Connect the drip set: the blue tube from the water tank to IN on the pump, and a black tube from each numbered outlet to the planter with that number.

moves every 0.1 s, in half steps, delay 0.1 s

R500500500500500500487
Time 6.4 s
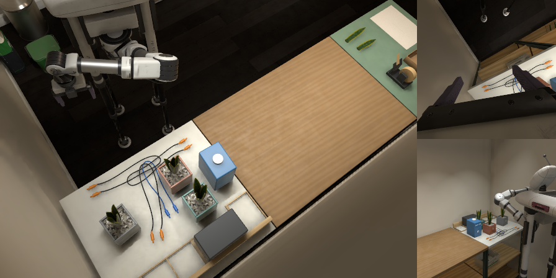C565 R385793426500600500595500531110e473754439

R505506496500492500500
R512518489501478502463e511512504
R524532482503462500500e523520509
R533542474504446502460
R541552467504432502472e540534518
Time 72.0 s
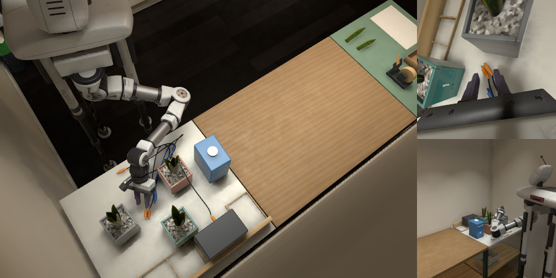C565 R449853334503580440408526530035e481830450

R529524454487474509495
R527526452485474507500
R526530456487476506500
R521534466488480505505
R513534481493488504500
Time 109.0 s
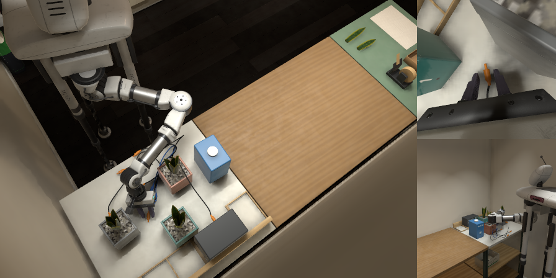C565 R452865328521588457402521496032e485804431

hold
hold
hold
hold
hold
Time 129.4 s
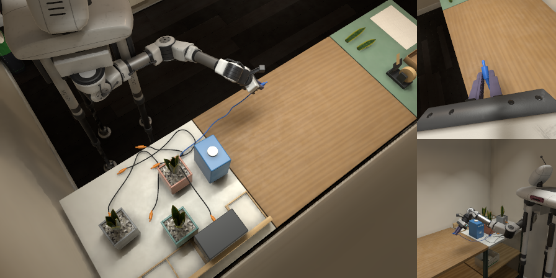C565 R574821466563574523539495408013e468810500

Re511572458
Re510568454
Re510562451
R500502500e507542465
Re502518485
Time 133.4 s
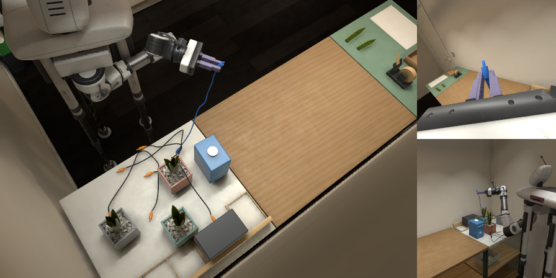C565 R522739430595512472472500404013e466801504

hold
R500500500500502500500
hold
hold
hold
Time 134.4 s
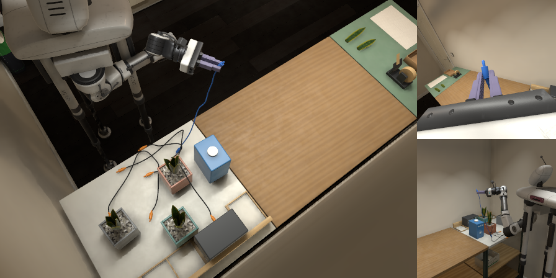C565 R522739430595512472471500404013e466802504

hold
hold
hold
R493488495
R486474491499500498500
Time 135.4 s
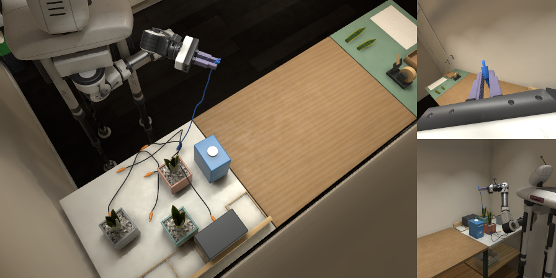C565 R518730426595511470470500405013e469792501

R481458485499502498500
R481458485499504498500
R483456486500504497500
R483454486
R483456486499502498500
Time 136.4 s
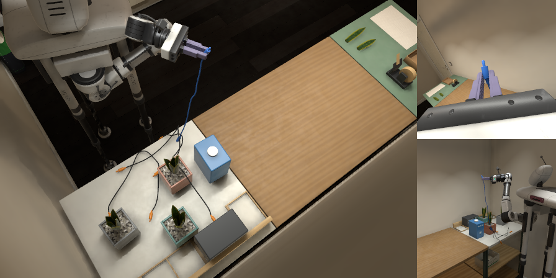C565 R509708419594508466466500406013e469772494

R488464492499502498500
R493476495
hold
hold
hold
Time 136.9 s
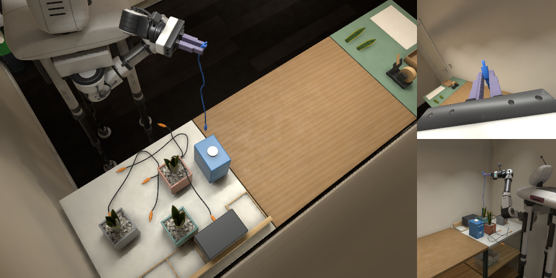C565 R507702418594507465465500406013e469768492

hold
hold
hold
hold
hold
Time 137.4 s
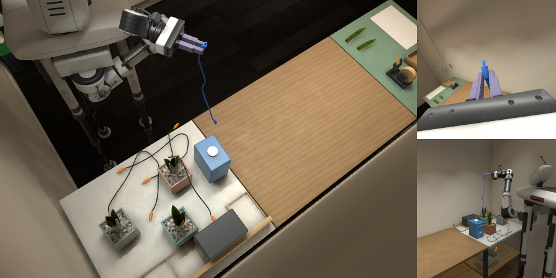C565 R507702418594507465465500406013e469768492

hold
hold
hold
hold
hold
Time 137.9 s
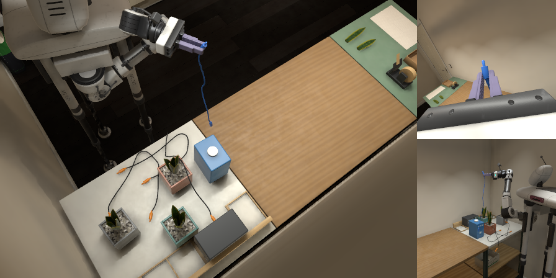C565 R507702418594507465465500406013e469768492

hold
hold
hold
hold
hold
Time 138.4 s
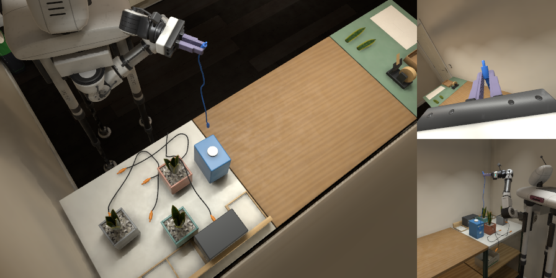C565 R507702418594507465465500406013e469768492

hold
hold
hold
hold
hold
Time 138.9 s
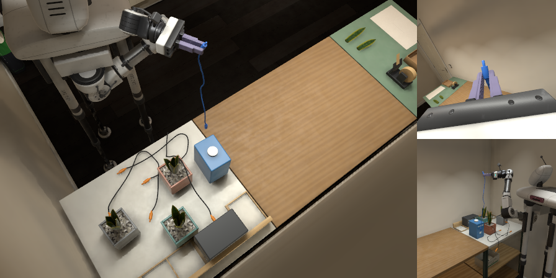C565 R507702418594507465465500406013e469768492

hold
hold
hold
hold
hold
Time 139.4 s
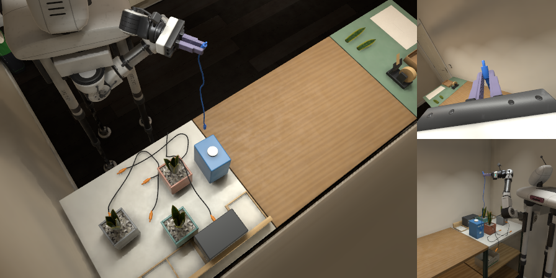C565 R507702418594507465465500406013e469768492

hold
hold
hold
hold
hold
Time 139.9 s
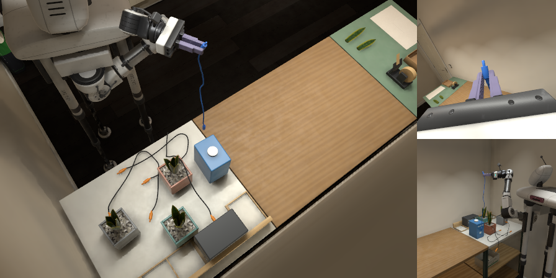C565 R507702418594507465465500406013e469768492

hold
hold
hold
hold
hold
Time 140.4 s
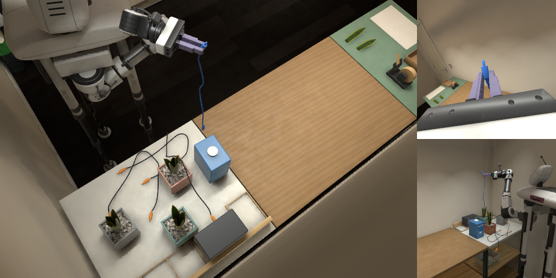C565 R507702418594507465465500406013e469768492

hold
hold
hold
hold
hold
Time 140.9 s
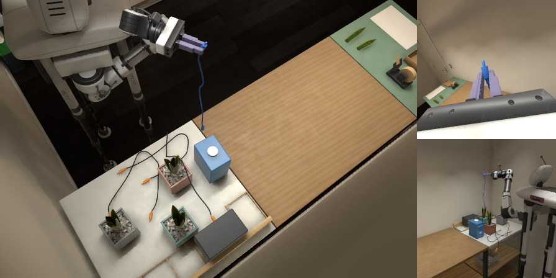C565 R507702418594507465465500406013e469768492

hold
hold
hold
R512514508500494500500
R529530518500486500500
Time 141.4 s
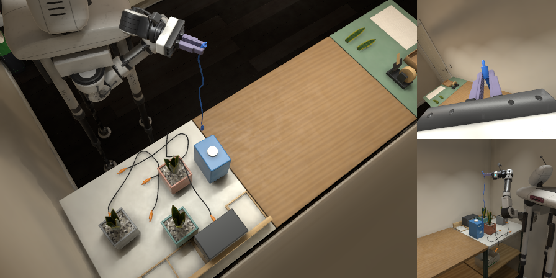C565 R507703418594507466466500406013e469768493

R545546527500478500500
R552556532500474500500
R553564533500472500500
R548568530501474502500
R538572525500476503500e490522525
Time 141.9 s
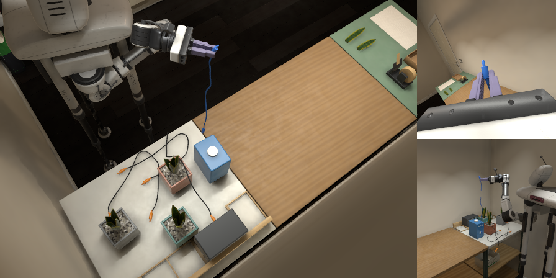C565 R519715425599507485485500401013e468776497

R524574516500482503500e476508537
R498572501500492506500e479508531
R475566487501502510500e492514515
R462562478502508511500
R459558475501510513500
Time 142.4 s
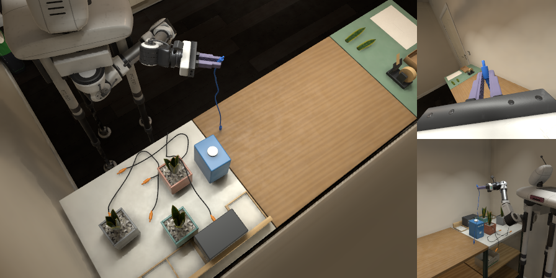C565 R518734425599512492492500400013e465780503

R455558473502512514500
R454558471502514514500e495506504
R451558468503516516500e495506507
R450558467502516517500e500508503
R450560461503520519500e500506500
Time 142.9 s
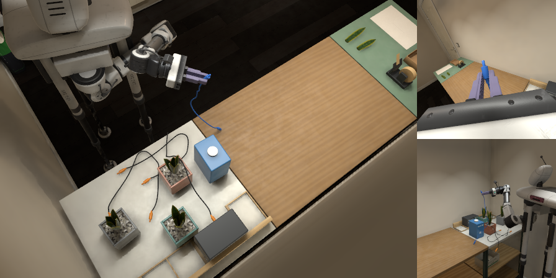C565 R506749418595525481480500402013e466783504

R453562459501522520500e503512497
R453564456501524520500e504518499
R457568450501528523500e506524500
R464570446503532524500e501524504
R470572444502536527500e507538496
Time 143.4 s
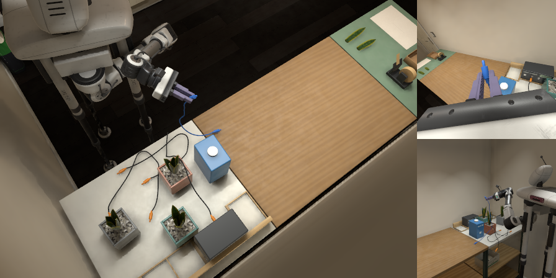C565 R495765406583541462460496409013e466787504

R481576442504536529500
R496578440504536529500
R508578440504534529500
R514578443505534527500
R519574446507532526500
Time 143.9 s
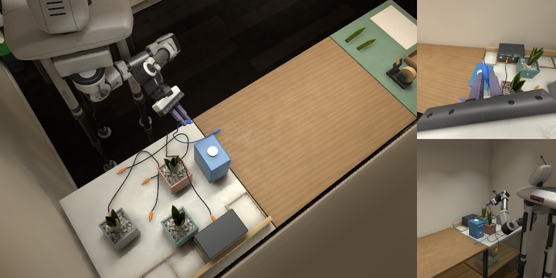C565 R494783392558559444438487423013e471802498

R523568451508530525500
R523554459507524520500
R518540471506516513500
R511520485502508506500
hold
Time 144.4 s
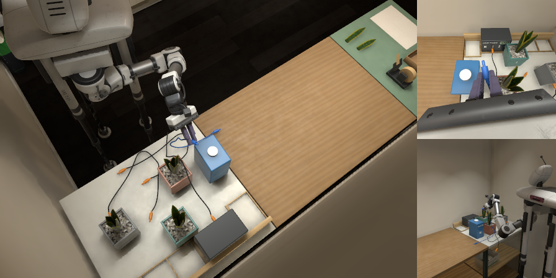C565 R499797382534570438426479436013e474809492

hold
hold
hold
hold
hold
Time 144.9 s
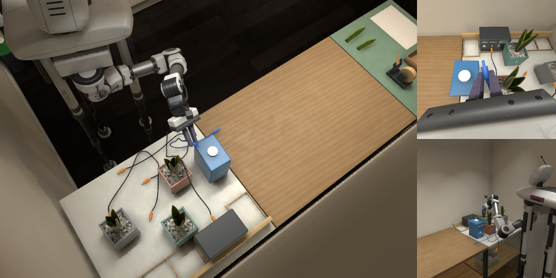C565 R499797382534570437426479436013e474809492

hold
hold
R510510484503502503500
R522520465508504506500
R535532443514508509500
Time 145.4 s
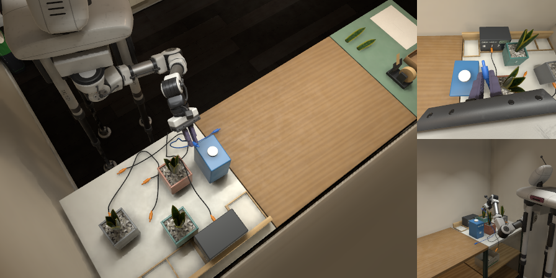C565 R500798380532571438425479437013e476809489

R543540431516510512500
R548548424519510513500
R548556421520508511500
R546560422521508509500
R543564425521508506500
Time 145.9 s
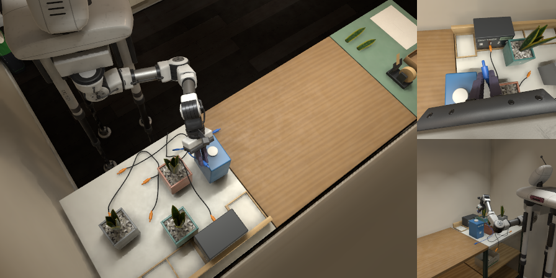C565 R511810362520583448423481440013e484803468

R540570433520508501500
R535578440520506499500
R527586452517504496500
R521588463516502494500
R516588473513502494500
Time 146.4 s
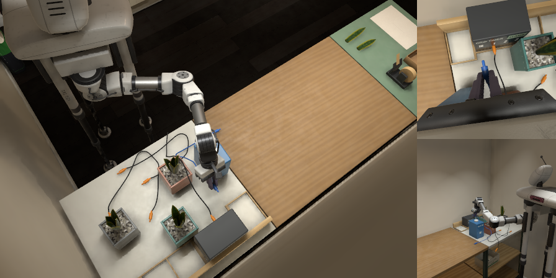C565 R520831346517592463419491441013e487803451

R513586478512502495500
R511582482507502496500
R509578486507500496500
R505566490505500496500
R503550495503500497500
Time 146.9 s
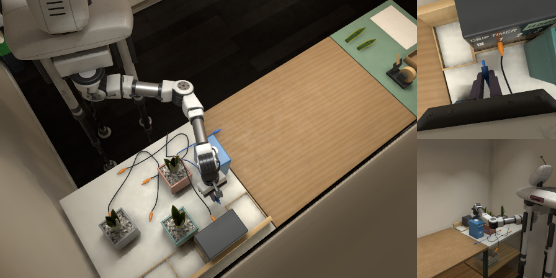C565 R523850342519594470419498442013e486810445

R500526497502500499500
R500510500
R500500500
hold
hold
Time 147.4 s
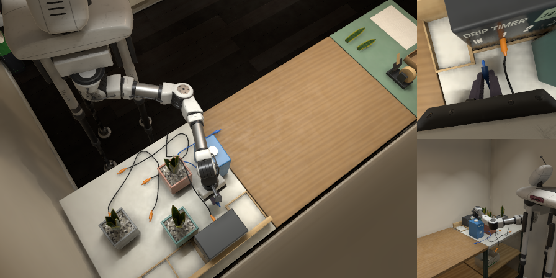C565 R523855342520594471419500442013e486811445

hold
hold
hold
hold
hold
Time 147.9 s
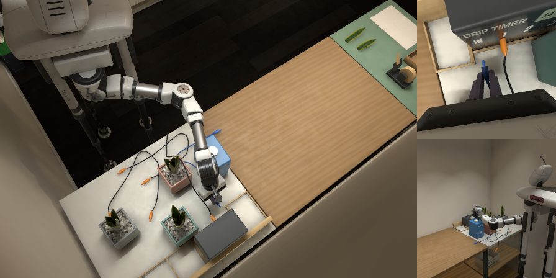C565 R523855342520594471419500442013e486811445

hold
hold
hold
hold
hold
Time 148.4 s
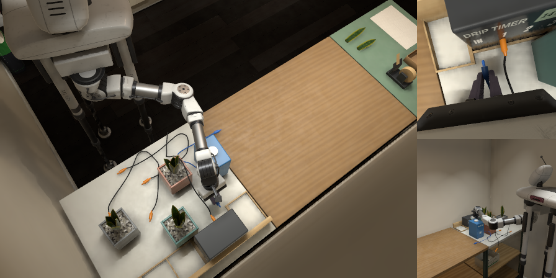C565 R523855342520594471419500442013e486811445

R508510488505500503500
R516520476510500505500
R521524466510500505500
R521516469505500503500
R519506476
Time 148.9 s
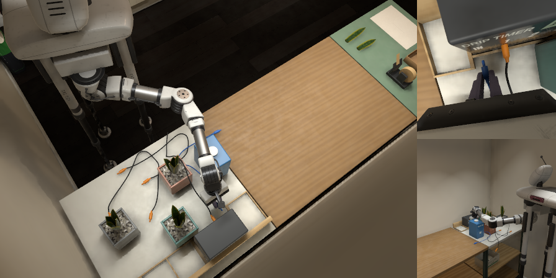C565 R526859337517596476419500442013e485810434

R515502481
R513502481
R511500482
R508500488
hold
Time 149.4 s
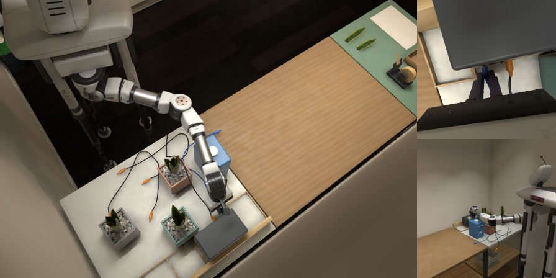C565 R530859333516596477419500442013e484809429

hold
hold
hold
hold
hold
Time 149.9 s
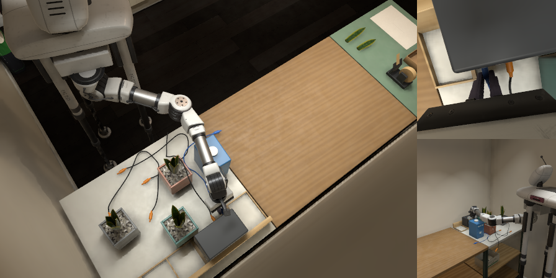C565 R530859333516596477419500442013e484809429

hold
hold
hold
hold
hold
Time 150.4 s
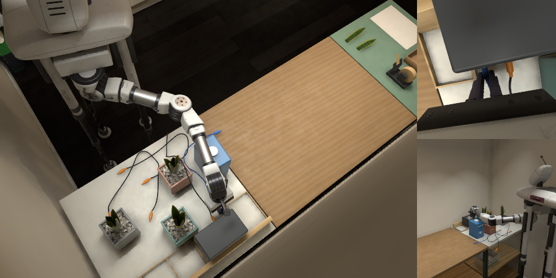C565 R530859333516596477419500442013e484809429

hold
hold
hold
hold
R505500490
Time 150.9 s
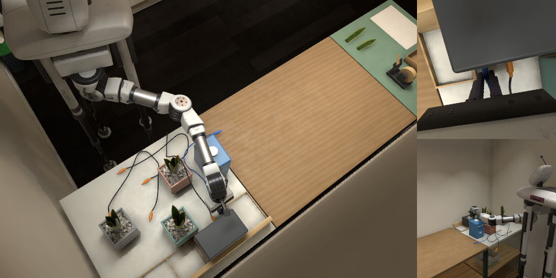C565 R530859333516596477419500442013e484809429

R508500488
R510500484
R511500482
hold
hold
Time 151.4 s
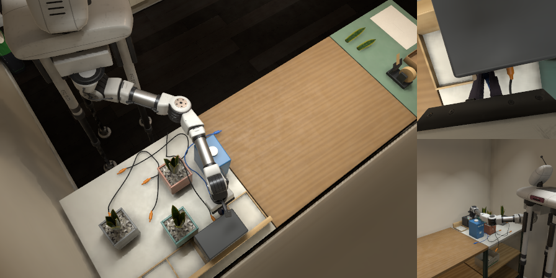C565 R530859332516596478419500442013e484809426

R503498492
R500498497
hold
R500498497
hold
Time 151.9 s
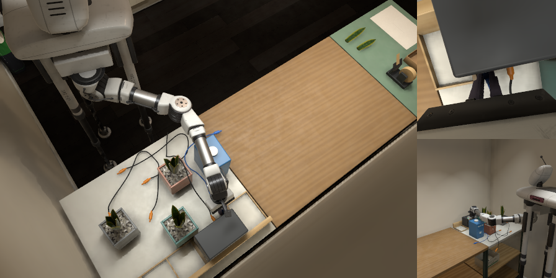C565 R530859332516596477419500442013e484809427

hold
R503498492
R507498486
R511498482
R513498478
R513498478
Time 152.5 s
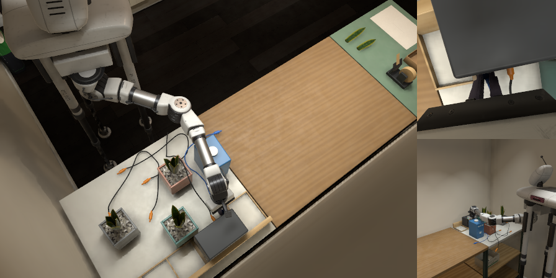C565 R530859331515596479419500442013e483808425

hold
R507498486
R505498490
R502498493
R500498497
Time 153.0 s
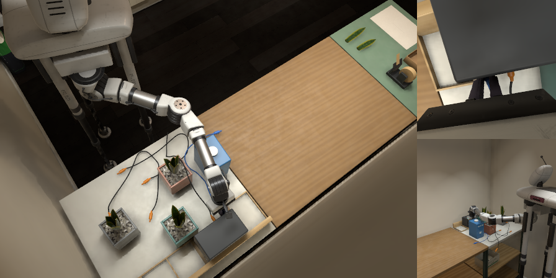C565 R531859331515596479419500442013e484808425

hold
hold
R500498497499500498515
R499498498
hold
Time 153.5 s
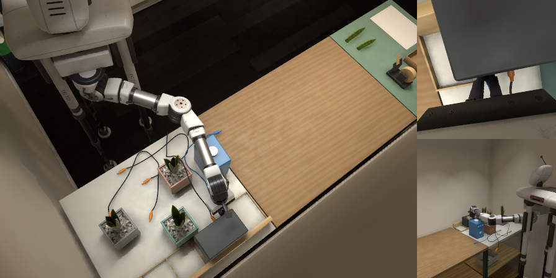C565 R531859331517596478419500442013e484808426

hold
hold
hold
hold
hold
hold
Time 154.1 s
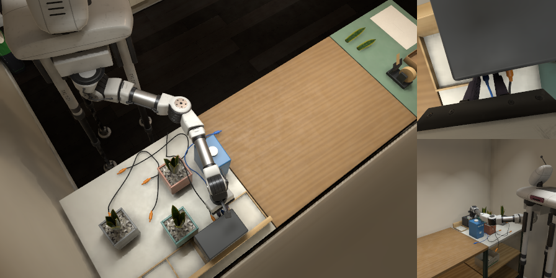C565 R531859331517596477419500442028e484809427

hold
R497478505
R492456512
R494440521500496500500e506484522
R501444528498492501504e507484526
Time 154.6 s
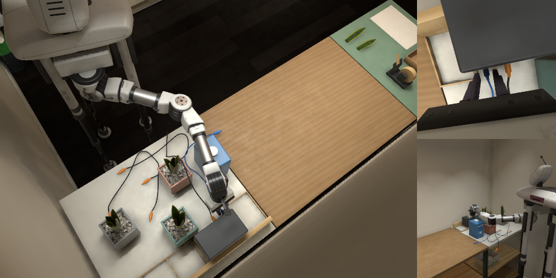C565 R530852333517596477419500441028e485806429

R518448548497482500500
R532448570499470498503
R542450588499462498500
R547452597499456498504
R551450604499452496500
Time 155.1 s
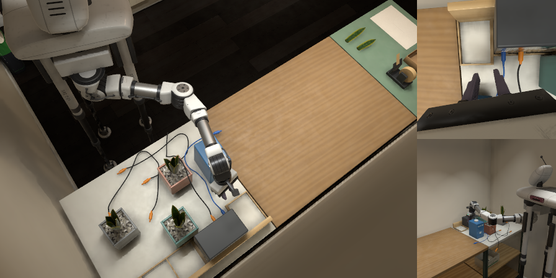C565 R537839351524595481437500422031e487801443

R546448611499450496500
R537448619499446496500
R528454627500444494500
R511466631501442492500e489492584
R492480634503444492500
